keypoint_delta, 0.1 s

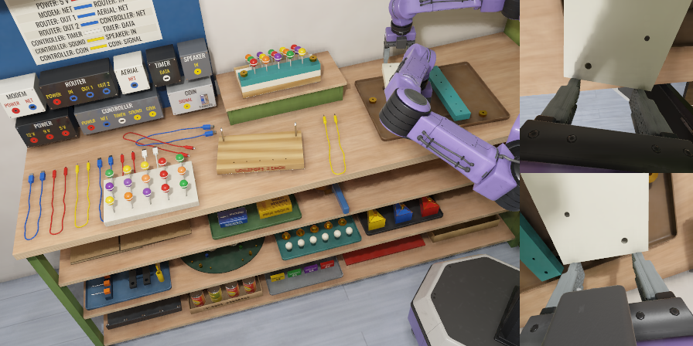R 386 1039 1476, 1 100 3, -100 1 6, 66. L 368 1041 1169, 0 100 -2, 100 0 -6, 66. Base. Camera 1159, -7 73 68, 100 9 0

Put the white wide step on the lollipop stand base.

R490494454491500480503499503 L446492468495500495507500518
